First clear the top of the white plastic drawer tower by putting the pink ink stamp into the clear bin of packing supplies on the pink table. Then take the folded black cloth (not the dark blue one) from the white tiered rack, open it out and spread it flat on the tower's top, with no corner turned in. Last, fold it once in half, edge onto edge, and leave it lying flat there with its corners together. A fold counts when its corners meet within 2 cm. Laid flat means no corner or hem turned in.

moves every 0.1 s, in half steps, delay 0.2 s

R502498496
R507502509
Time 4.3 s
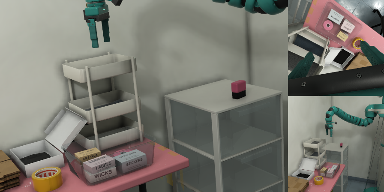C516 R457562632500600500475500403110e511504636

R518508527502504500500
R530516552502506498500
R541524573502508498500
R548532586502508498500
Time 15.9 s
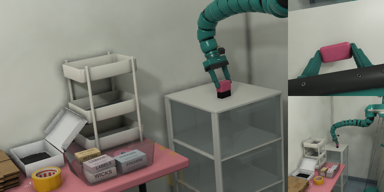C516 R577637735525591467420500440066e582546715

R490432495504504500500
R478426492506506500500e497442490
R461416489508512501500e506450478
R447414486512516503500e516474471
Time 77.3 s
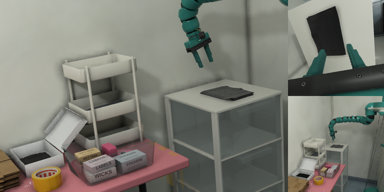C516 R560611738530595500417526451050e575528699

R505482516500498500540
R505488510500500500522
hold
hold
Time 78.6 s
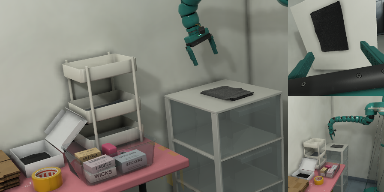C516 R560607743530595500417526451110e575526703

hold
hold
hold
hold
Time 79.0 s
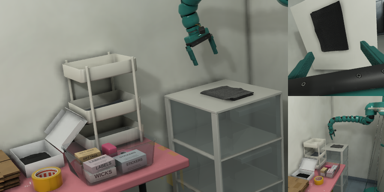C516 R560607743530595500417526451110e575526703

done
